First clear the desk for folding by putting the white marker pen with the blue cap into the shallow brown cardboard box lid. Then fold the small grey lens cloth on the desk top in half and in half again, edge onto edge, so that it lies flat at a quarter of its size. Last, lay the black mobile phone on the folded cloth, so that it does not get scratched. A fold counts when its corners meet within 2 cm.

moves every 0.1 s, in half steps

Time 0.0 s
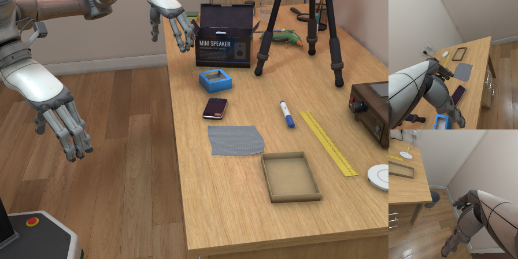C533 R433604405500600500577500436104t509490633i525612635m507613635r489613631e350538363 L475609529500600500423500564104t509510633i525388635m506387635r489387631e408599607

R497498500 L497498500
L507502498500498500500t501496501i500504501m500504500r500504500
L522508494500494500500t501493501i500507501m500507500r500507500
L542516491500490500500t502490500i500510500m500510500r500510500
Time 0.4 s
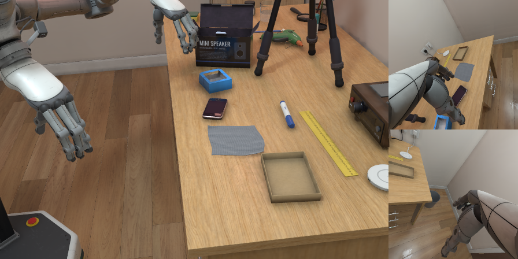C533 R433604405500600500577500436104t509490633i525612635m507613635r489613631e350538364 L479611528499600500421499561095t510504634i525394636m506393635r489392631e409598606

L561526488500484500500t502490500i500510500m500511500r500511500
L576532485500480497500t502490500i500510500m500511500r500511500
R497498498 L586536482500478497500t502490500i500510500m500511500r500511500
L589536481500478497500t502490500i500510500m500511500r500511500
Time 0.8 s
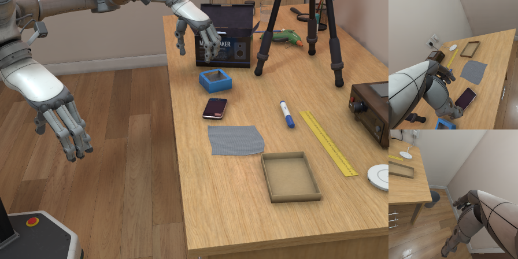C533 R434604405500600500577500436104t509490633i525612635m507613635r489613631e350537364 L496618525498600500413498549069t512492634i525407636m506406635r489406631e417593602

L592536481500476497500t502490500i500510500m500511500r500511500
L592538481500476497500t502490500i500510500m500511500r500511500
L592538481499476494500t501491500i500504500m500505500r500505500
L592536481499478494500t500498500i500505500m500505500r500505500
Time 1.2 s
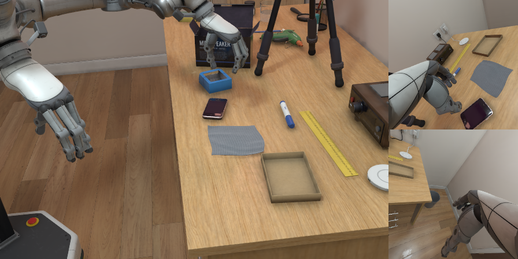C533 R433604405500600500577500436104t509490633i525612635m507613635r489613631e349537363 L516627521499600501406498534047t514480634i525416636m506418635r489417631e429590593

L592536481498478496500t500498500i500504500
L590538480498476496500t500498500m500501500
L590538480500476497500t501488498i500507498m500503499
L590538480501478496500t500498500i500500499m500501500
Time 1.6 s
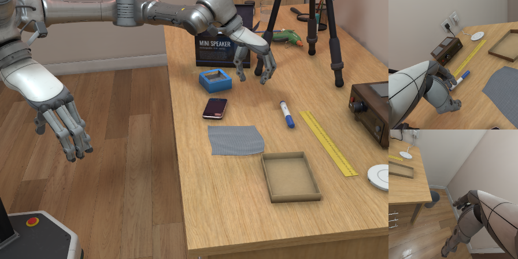C533 R434604405500600500577500436104t509490633i525612635m507613635r489613631e349537363 L536636517498600500402498517036t515474633i525423635m506421635r489420631e440598578

R497498500 L591538478501478496500i500499500
L584536481501478496500
L574530481501480496500
L556522485501484496500
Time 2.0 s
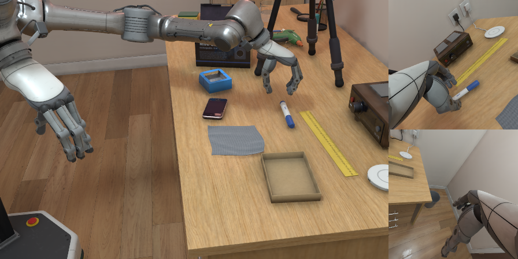C533 R434604405500600500577500436104t509490633i525612635m507613635r489613631e349537364 L553643514499600500400499504041t514478634i525420635m506421635r489420631e450604558

L538516489501490496500
R494498501 L521508496501494496500
hold
L498498499
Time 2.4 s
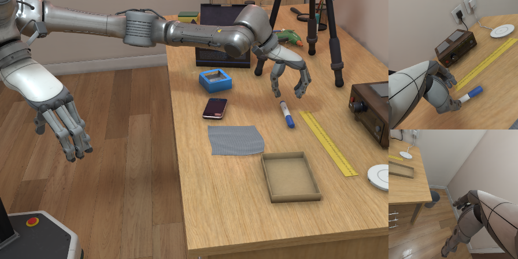C533 R433604405500600500577500436104t509490633i525612635m507613635r489613631e349537364 L559645513500600500400500499041t514478634i525420635m506421635r489420631e452605550

hold
L497498498500500500500
hold
L497500500t500498500i500502500m500502500r500502500
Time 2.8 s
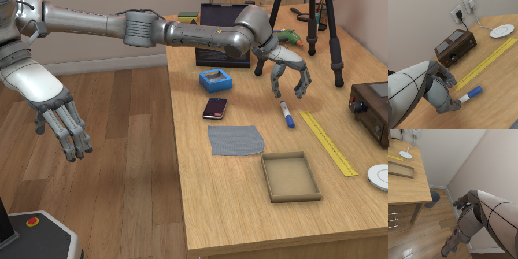C533 R433604405500600500577500436104t509490633i525612635m507613635r489613631e349537363 L559646512500600500400500499041t514478634i525420635m506421635r489420631e452605550

L498516503i500501500m500501500r500504500
L498534503t500493499i500504499m500502499
L499554502t500499500i500502500m500501500r500501500
L500562503t500498500r500501500
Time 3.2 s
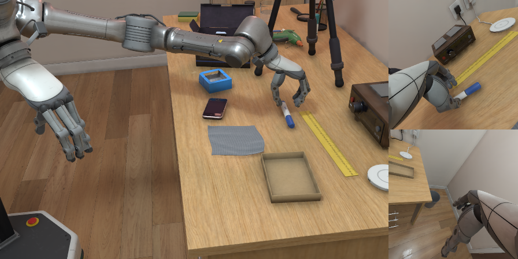C533 R433604405500600500577500436104t509490633i525612635m507613635r489613631e349537364 L559655513500600500400500499034t515474634i525424635m506423635r489423631e452608549

L499552502t500491498i500505499m500503499
L498532503t500501500i500499500m500499500
L496514502t500495499i500503500m500502500
Lt499505501i500498501m500500501
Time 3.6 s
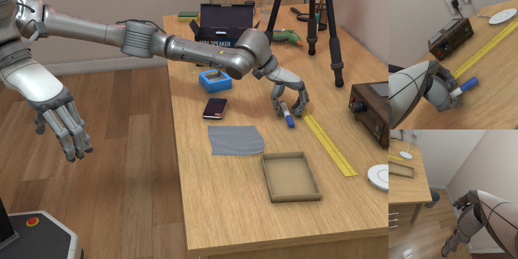C533 R433604405500600500577500436104t509490633i525612635m507613635r489613631e349537363 L559662514500600500400500499030t515470633i525425635m506424635r489424631e451612547

hold
Lt500502501i500501500m500501500r500502500
Lt500497501i500505500m500505500r500505500
hold
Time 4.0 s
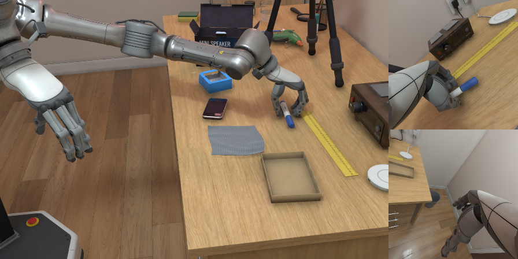C533 R433604405500600500577500436104t509490633i525612635m507613635r489613631e349537363 L559662514500600500400500499030t515472634i525427635m506426635r489426631e451612547

Lt501495500i500505500m500505500r500505500
Lt501495500i500505500m500505500r500505500
Lt501495500i500505500m500505500r500505500
Lt501496500i500505500m500505500r500505500
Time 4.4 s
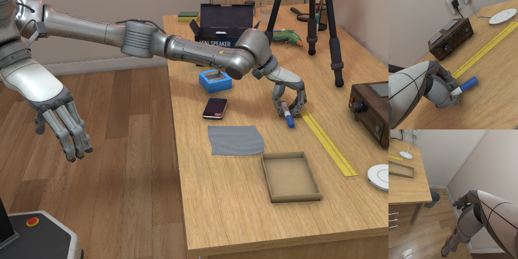C533 R433604405500600500577500436104t509490633i525612635m507613635r489613631e349537363 L559662514500600500400500499016t516466635i525434636m506433635r489433631e451612547

Lt501495500i500505500m500505500r500505500
Lt500499500i500501500m500505500r500505500
Lt501495498i500503499m500501499r500505500
Lt501486495i499507497m500502498
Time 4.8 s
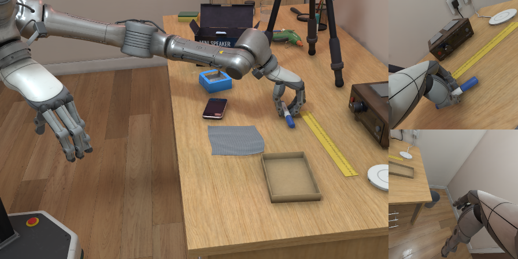C533 R433604405500600500577500436104t509490633i525612635m507613635r489613631e349537363 L559661514500600500400500499014t516466635i525436636m506436635r489438632e451612547

Lt502477492i498511496m500503497r500502499
Lt502477492i498512496m500505498r500503499
Lt502478492
Lt502479492
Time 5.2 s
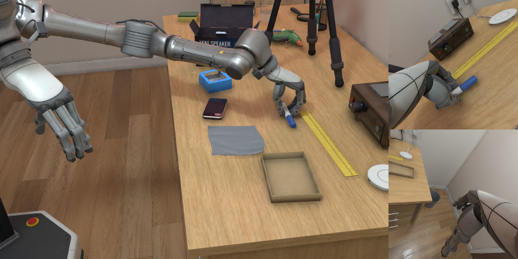C533 R433604405500600500577500436104t509490633i525612635m507613635r489613631e349537363 L559662514500600500400500499012t516463634i525435636m506436635r489438632e451612547

Lt502480493i498513495r500504498
Lt502480493
Lt502480493
Lt502479492r500503499
Lt502479492
Lt502479493
Lt501479493
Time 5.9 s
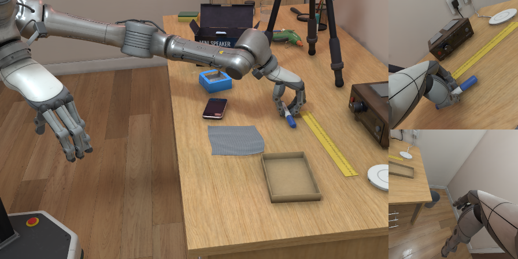C533 R433604405500600500577500436104t509490633i525612635m507613635r489613631e349537363 L559662514500600500400500499011t516463634i524436635m506436635r489438631e451612547

Lt501479493
L496496499t501479492
L493494500t501479492
L494494501t501479492
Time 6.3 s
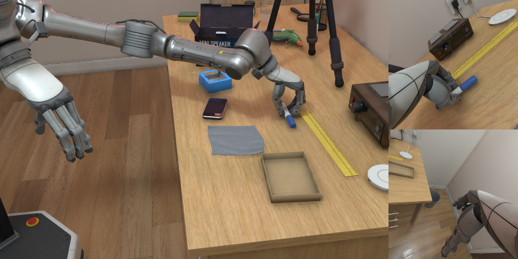C533 R433604405500600500577500436104t509490633i525612635m507613635r489613631e349537363 L559661513500600500400500499011t516463634i524436635m506436635r489438631e451612548

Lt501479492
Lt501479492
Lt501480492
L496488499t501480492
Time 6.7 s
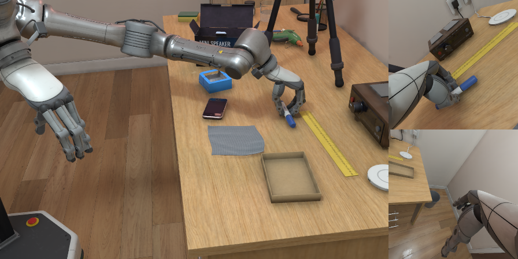C533 R433604405500600500577500436104t509490633i525612635m507613635r489613631e349537363 L559661514500600500400500499011t516464634i524436635m506436635r489438631e451612548

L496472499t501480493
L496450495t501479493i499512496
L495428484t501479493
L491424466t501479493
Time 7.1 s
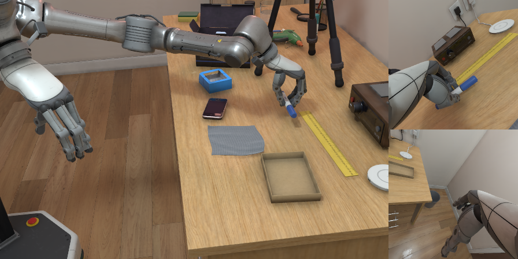C533 R433604405500600500577500436104t509490633i525612635m507613635r489613631e349537363 L559650511500600500400500498012t516464634i525436636m506436635r489438631e452609549

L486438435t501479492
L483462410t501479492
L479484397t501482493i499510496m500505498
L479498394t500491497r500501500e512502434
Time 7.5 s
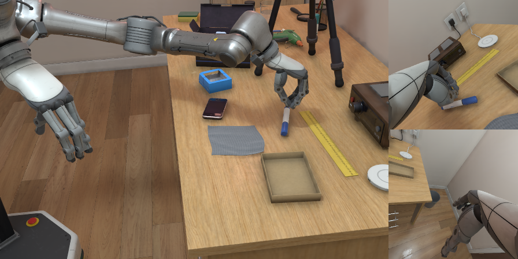C533 R433604405500600500577500436104t509490633i525612635m507613635r489613631e349537364 L555644492500600500400500498000t519451630i524442634m506441633r489441630e454607540

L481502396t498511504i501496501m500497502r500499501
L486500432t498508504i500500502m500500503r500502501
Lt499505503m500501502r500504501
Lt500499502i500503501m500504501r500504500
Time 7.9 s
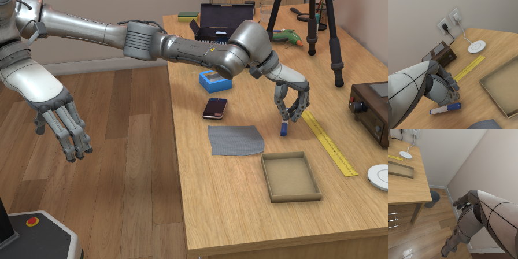C533 R433604405500600500577500436104t509490633i525612635m507613635r489613631e350537364 L553644480500600500400500498001t517458634i525441636m506441635r489444632e456608531

L496496502i500504500m500502500r500499500
L497500508500504500500t499505500i500495500m500495500r500491500
L500504523500508500500t499509500i500491500m500490500r500488500
L504508545500516500500t498512500i500487500m500488500r500488500
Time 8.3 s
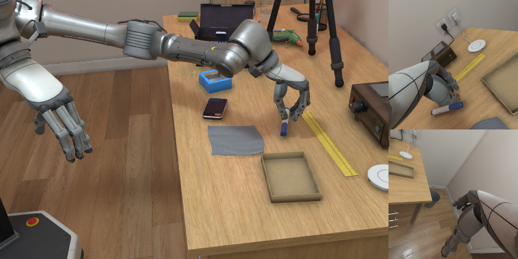C533 R433604405500600500577500436104t509490633i525612635m507613635r489613631e349537364 L554645483500600500400500503011t516463635i525436636m506436636r489435631e455608533

L505514564500522500500t498512500i500487500m500488500r500490500
L505518574498526499500t498511500i500488500m500489500r500489500
L506518572498526499500t499509499i500491500m500491500r500491500
L506514559500520500500
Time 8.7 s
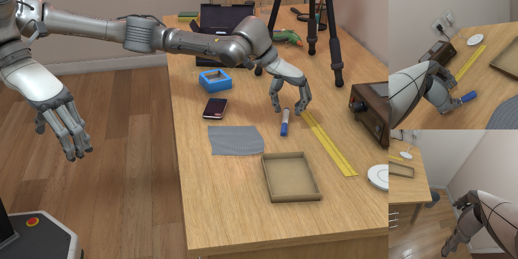C533 R433604405500600500577500436104t509490633i525612635m507613635r489613631e349537364 L556650498500600500402500521037t514476634i525422636m506422636r489422631e453608545

L502508541500514500500
L499502522
L497498510500502500500
hold
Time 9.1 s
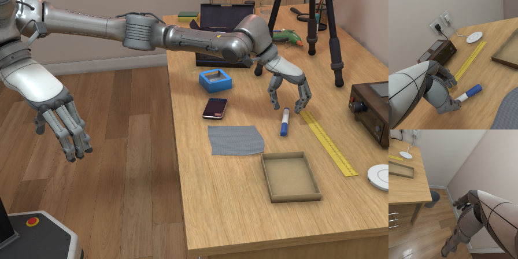C533 R433604405500600500577500436104t509490633i525612635m507613635r489613631e349537363 L556651503500600500403500526040t514477634i525421636m506421636r489421632e452607549

hold
L496500499i500502500m500501500r500501500
L497510500t501496501i500504500m500504500r500504500
L496522502t500496500m500501500
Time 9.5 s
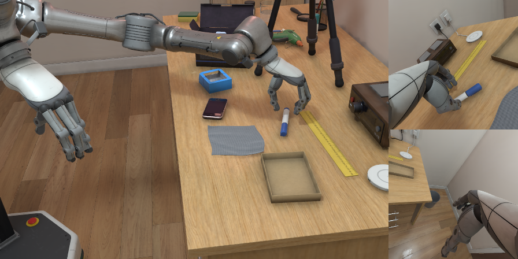C533 R433604405500600500577500436104t509490633i525612635m507613635r489613631e349537364 L556653503500600500403500526036t514476634i525424636m506423636r489423632e452608548

L496534502t501489498i499506498m500503499
L496538502t500499500i500501500m500502500
L496532502m500502500
L495524504500498500500
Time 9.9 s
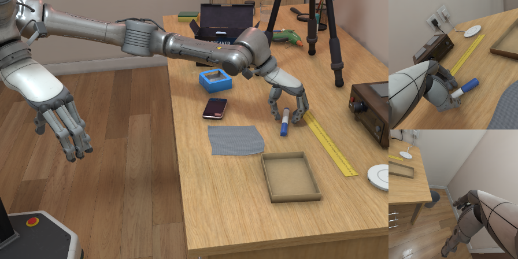C533 R433604405500600500577500436104t509490633i525612635m507613635r489613631e349537363 L556660503500600500403500526030t515472634i525426635m506425635r489425631e451611548

L496510502t500501500
hold
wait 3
L497498500
hold
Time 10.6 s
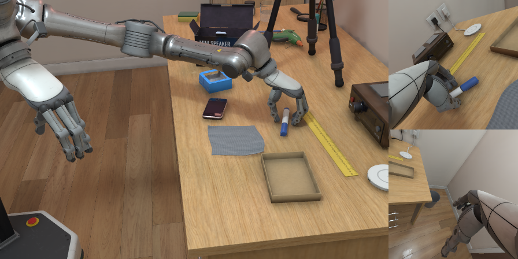C533 R433604405500600500577500436104t509490633i525612635m507613635r489613631e349537363 L556662504500600500403500525031t515473634i525426636m506425635r489425631e451612547

L496498499
Lt500497500i500505500m500504500r500504500
Lt501496500i500506500m500505500r500505500
Lt501496500i500506500m500505500r500505500
Lt501496501i500507500m500505500r500505500
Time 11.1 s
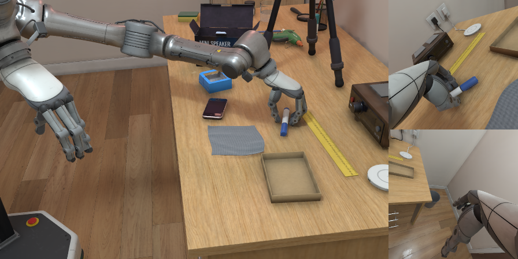C533 R433604405500600500577500436104t509490633i525612635m507613635r489613631e349537363 L556662503500600500403500525024t515470634i525430636m506429635r489429631e451612547

Li500506500m500505500r500505500
Lt501496500i500507499m500505500r500506500
L497498500t501494500i500507500m500505500r500506500
Lt500498500i500502500m500505500r500506500
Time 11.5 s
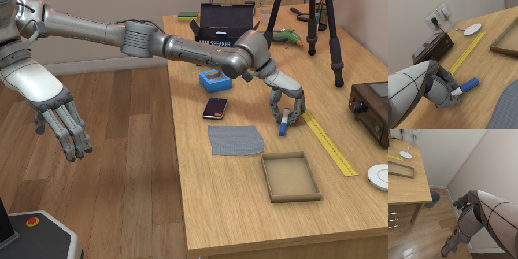C533 R433604405500600500577500436104t509490633i525612635m507613635r489613631e349537363 L556662504500600500403500525014t516467635i525437636m506436636r489436632e451612547

L497500500m500506500r500506500
Lt501493498i499505498m500501499r500502499
Lt502486496i499508497m500501498r500502499
Lt502481494i498510497m500502498r500503499
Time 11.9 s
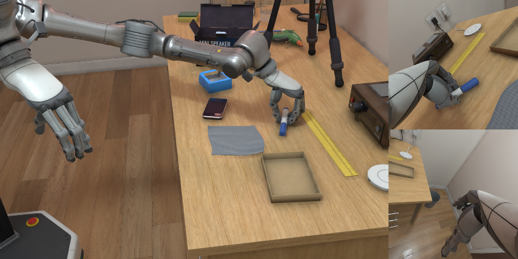C533 R433604405500600500577500436104t509490633i525612635m507613635r489613631e349537364 L556662504500600500403500525013t516467635i525438636m507437635r489439632e451612547

Lt502481494r500502499
Lt502483495r500503499
L497502500t502483495m500504498
Lt502483495i499510496
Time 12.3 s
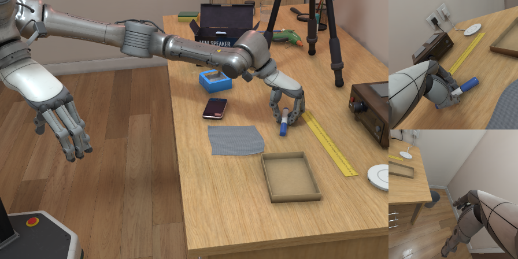C533 R433604405500600500577500436104t509490633i525612635m507613635r489613631e349537364 L556662504500600500403500525012t516466635i525438636m507437635r489439632e451612547

Lt502483495
Lt502483495
Lt502483495
L496492499t501483495m499503499
